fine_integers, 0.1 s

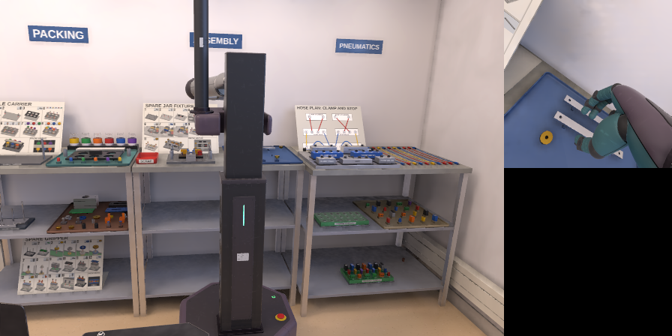R 655 -109 114, -1 1 -100, 100 1 -1, 34, tips 15 22 125, 24 71 125, 6 72 125, -10 40 66, -22 39 59. Base. Camera -1489 186 472, 96 -15 -25, -15 -99 3
65462,-10891,11428,-22049,-22227,-3,3437,1498,2199,12452,2393,7117,12542,594,7155,12492,-984,3986,6558,-2151,3913,5942,0,0,0

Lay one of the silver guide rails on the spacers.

71607,-16522,9645,-22131,-22269,-100,3427,1515,2152,12427,2386,7108,12533,591,7098,12464,-988,3976,6557,-2142,3930,5998,-4,4,1
